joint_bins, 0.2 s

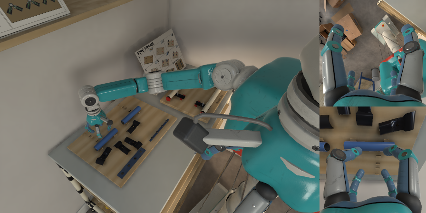R joints 20 61 -2 66 58 -95 15, 412 -638 904, -1 0 -100, 88 -47 -1, 58, tips 0 -36 123, 36 0 123, 0 36 123, -36 0 123. L joints 132 19 -76 41 -56 115 -31, 425 -15 1390, -1 0 -100, 0 -100 0, 126, tips 0 73 123, 73 0 123, 0 -73 123, -73 0 123. Torso joints 523. Base. Camera 566 -23 1616, -46 -54 -70, -76 65 0

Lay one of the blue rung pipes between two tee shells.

132 127 125 124 126 128 127 118 128 128 128 128 128 128 128 128 128 128 128 128 127 125 127 120 126 129 122 255 128 128 128 128 128 128 128 128 128 128 128 128 128 129 129 126
